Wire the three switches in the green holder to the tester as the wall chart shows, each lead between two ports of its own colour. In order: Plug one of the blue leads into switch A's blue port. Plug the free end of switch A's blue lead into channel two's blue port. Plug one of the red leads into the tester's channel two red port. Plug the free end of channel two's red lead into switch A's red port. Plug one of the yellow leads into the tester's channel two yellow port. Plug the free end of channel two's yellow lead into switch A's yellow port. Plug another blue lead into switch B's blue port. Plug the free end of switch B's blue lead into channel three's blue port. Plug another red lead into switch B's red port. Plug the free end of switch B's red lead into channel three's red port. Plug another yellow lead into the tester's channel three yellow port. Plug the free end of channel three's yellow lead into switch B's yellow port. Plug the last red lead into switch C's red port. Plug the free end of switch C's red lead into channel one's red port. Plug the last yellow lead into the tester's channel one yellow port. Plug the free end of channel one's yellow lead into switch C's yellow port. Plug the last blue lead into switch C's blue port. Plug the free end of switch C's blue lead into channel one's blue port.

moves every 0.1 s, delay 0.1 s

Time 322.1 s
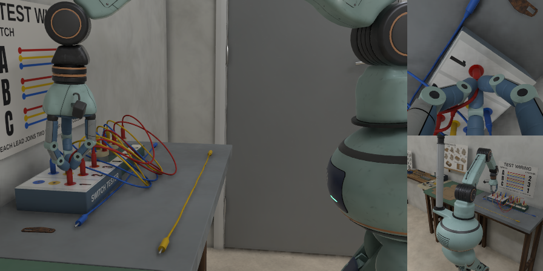C512 R439554441495600501400495505000t500495647i510506647m495504647e514445453

Rt500511494i486491492m514491491
Rt500509495i488493494m511493493
Rt500507496i491495495m508495495
R500500500
hold
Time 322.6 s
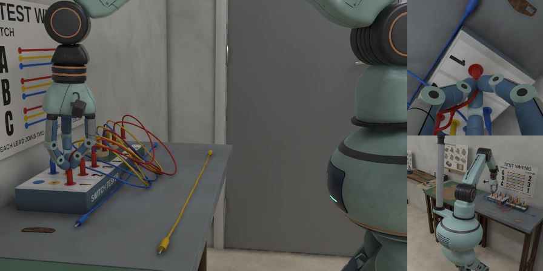C512 R439554441495600501400495505000t500495647i510506647m495503647e514445453

hold
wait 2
R500503500t500505497i493496496m506496496
R501506500t500497499i499500498m498501498
R501507500t500488500i505503500m491505500
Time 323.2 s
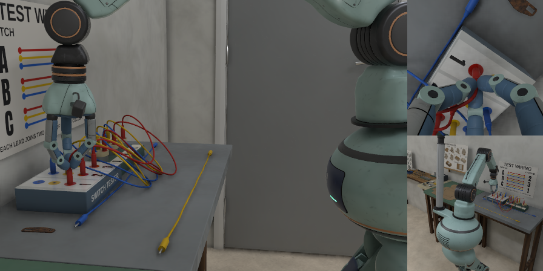C512 R439554441495600501400495505000t500494647i510506647m495503647e514445453

R500506500500500499500t500486500i507504500m488506500
R500504500i508504501m488506501
Ri505503500m494504500
Ri502501500m498502500
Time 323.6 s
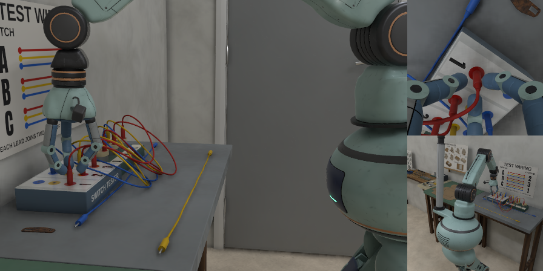C512 R439556441496600501400496505022t500481647i517510647m483509646e514446453

hold
R500499500
R500498500
R500494500
R499489499
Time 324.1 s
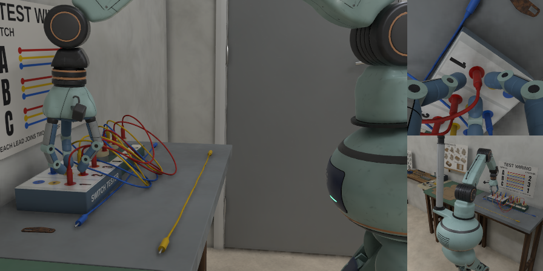C512 R439555441496600501400496505024t500480646i518510647m483510646e514445453

R500479498
R501468496
R508456492500498500500i499500500
R516448486500495499500
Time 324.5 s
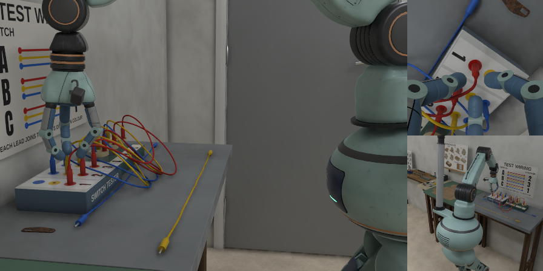C512 R439546440495600501400495505024t500480646i518510647m483510646e517441453

R529457476499492499500
R542476464499488499500
R549495458499487498500
R550507457499488498500
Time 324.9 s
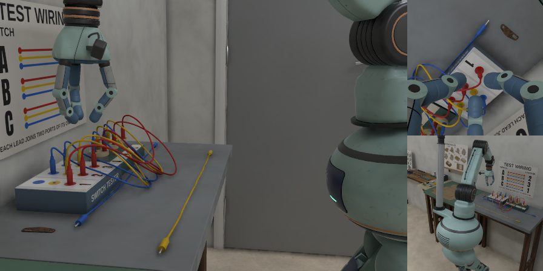C512 R451529430496600500400496493024t500480646i517510647m483510646e529427450

R551517457499488498500
R551524459499489498500
R546534462499490498500
R540545467498491498500
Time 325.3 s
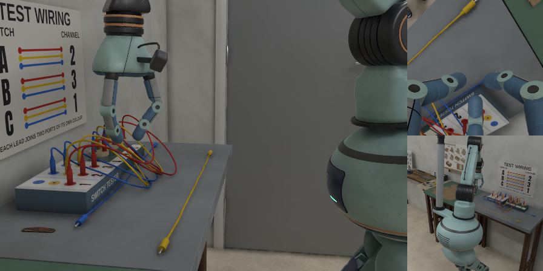C512 R473535411498600498403497476024t500480646i517510647m483510646e537422444

R530551476498494499500
R518550485499496499500
R509540493
R504529498
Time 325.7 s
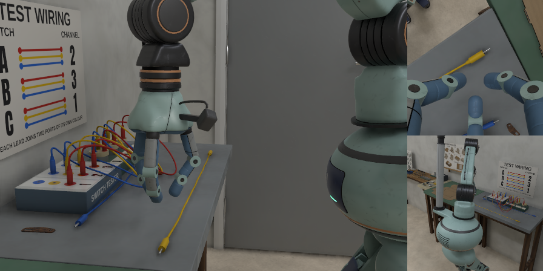C512 R486556401500600497406499466024t500480646i517510647m483510646e533428435

R502517501
R500507501
hold
R500500500
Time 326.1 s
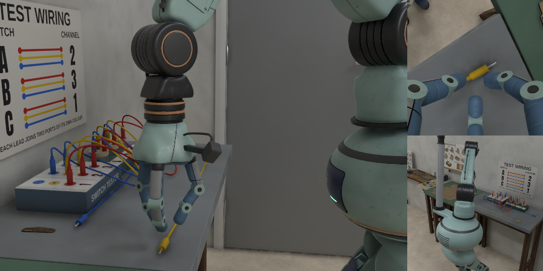C512 R487564400500600497406499466024t500480646i517510647m483510646e530432433

Rt500501500i503501500m501499500
Rt500505500i504502499m503498500
hold
Rt500505500i504502499m503498500
Ri505503500m503498500
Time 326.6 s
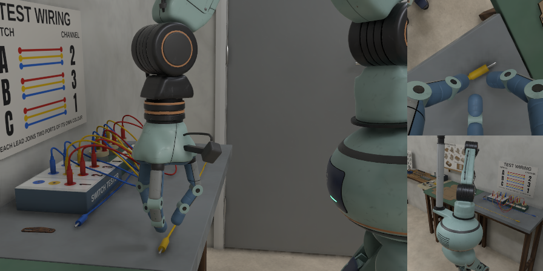C512 R487564400500600496406499466022t500484647i520512646m485509646e530432433

Ri506503501m503498500
Ri506503501
Ri506503501
Ri505503500
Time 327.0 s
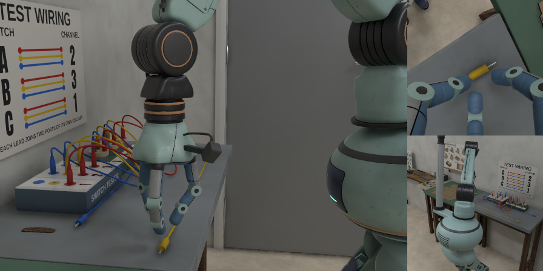C512 R487564400500600496406499466023t500486646i526515646m488507646e530432433

Ri505503500
Ri505503500
hold
Ri503502500
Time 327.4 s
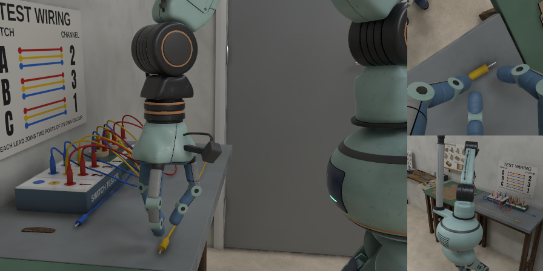C512 R487564400500600496406499466027t500486646i532518646m488507646e530432433

hold
R499503503500499500500
R499506508500497500500
R499510509500497500500
R499512505
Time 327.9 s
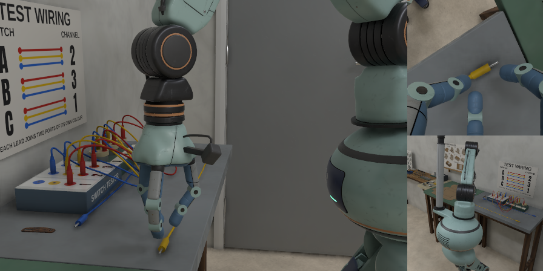C512 R487566402500600496407499464029t500486647i534520646m488507646e529433433

R500513501
R500512500
R500508500
R499505500
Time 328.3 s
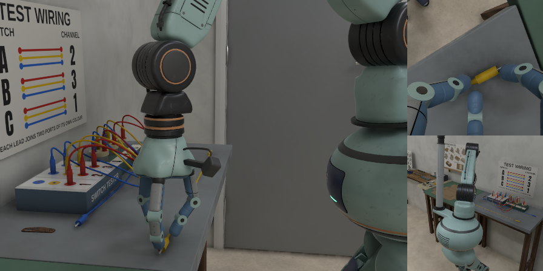C512 R487571403500600497407499463029t500486647i534520646m488507646e526436432

hold
R500502500i499499500
Ri498499501
Ri497499501
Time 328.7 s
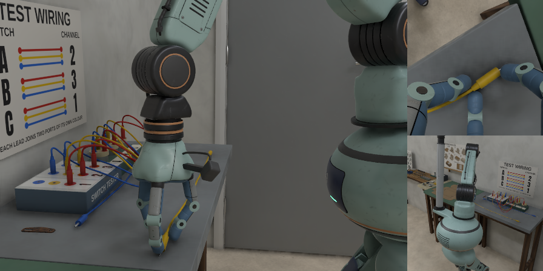C512 R487572403500600496407499463029t500486647i535520646m488507646e526437432

Ri496499501
Rt500504500i497499501m503498500
hold
Rt500505500m503498500
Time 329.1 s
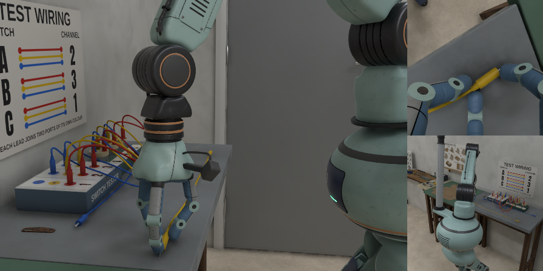C512 R487572403500600496407498463027t500488647i534520647m489506646e526436432

Rt500505500m503498500
Rt500505500
Rt500506499m503498500
Rt500506498m504498499
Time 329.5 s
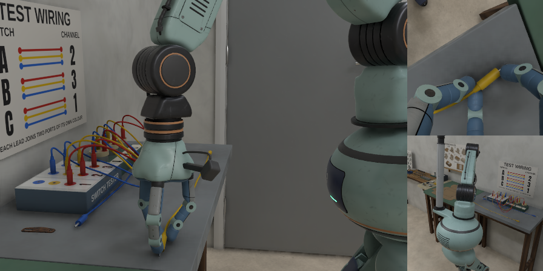C512 R487572403500600496407498463023t500491648i534520647m491505647e526436432

Rt500505497m504497499
Rm505495498
Rt500501497m506494496
hold
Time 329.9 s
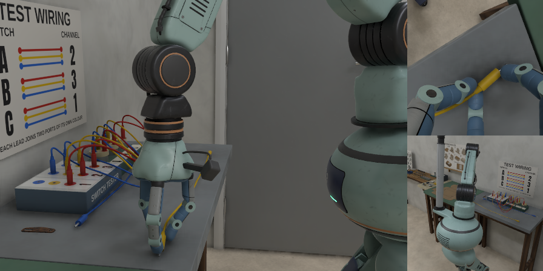C512 R487572403500600496407498463021t500493646i534521647m492505648e526436432

hold
hold
hold
R501501501494499500500t500500502m499501500
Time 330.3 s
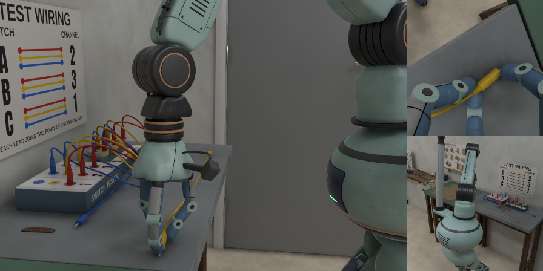C512 R486572403500600495407498463021t500492645i535520647m493503646e526436432

R502500501487499501500t500500503m499502500
R500499502484500502500t500501503m498504501
R500498502483500503500t500500501m499502501
R500499502484500503500t500500499m500499500
